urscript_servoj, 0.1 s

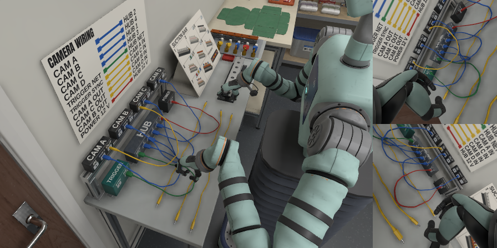R joints 4 19 -22 139 42 -122 61, 346 -180 98, 3 -12 -99, 99 15 1, 8, tips 15 24 91, 15 54 92, 5 36 62. L joints 13 63 -25 140 58 -99 72, 369 274 127, 6 20 -98, -98 20 -2, 8, tips 15 -24 91, 15 -55 92, 5 -36 62. Torso joints 330. Base. Camera 219 687 829, 24 -65 -72, -94 -35 0
servoj([0.0619, 0.3362, -0.3837, 2.4295, 0.7314, -2.1244, 1.0623]) # right
rq_move(228) # right
set_thumb([0.015, 0.024, 0.091]) # right
set_index([0.015, 0.054, 0.092]) # right
set_middle([0.005, 0.036, 0.062]) # right
servoj([0.2266, 1.0913, -0.4352, 2.4364, 1.0086, -1.7280, 1.2636]) # left
rq_move(228) # left
set_thumb([0.015, -0.024, 0.091]) # left
set_index([0.015, -0.055, 0.092]) # left
set_middle([0.005, -0.036, 0.062]) # left
set_torso([0.330])
set_base([0.000, 0.000, 0.0000])

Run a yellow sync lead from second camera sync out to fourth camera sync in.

servoj([-0.0533, 0.3761, -0.4383, 2.4312, 0.6161, -1.9474, 1.1158]) # right
rq_move(229) # right
set_thumb([0.015, 0.025, 0.091]) # right
set_middle([0.005, 0.037, 0.062]) # right
servoj([-0.0178, 1.1891, -0.3021, 2.4174, 0.9215, -1.4583, 1.2096]) # left
rq_move(230) # left
